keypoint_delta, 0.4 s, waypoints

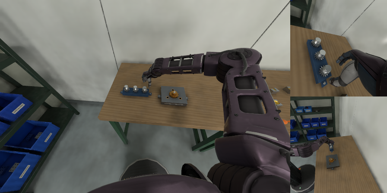R 12 441 469, 0 100 -1, -49 1 87, 46, tips 13 10 104, 20 68 105, 5 69 105, -9 34 56, -18 33 50. Base. Head -8 51. Camera 552, 0 78 63, 100 0 0

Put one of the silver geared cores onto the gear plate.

R485508503506499497495499501t500500500r500500500l500500500 B500500500
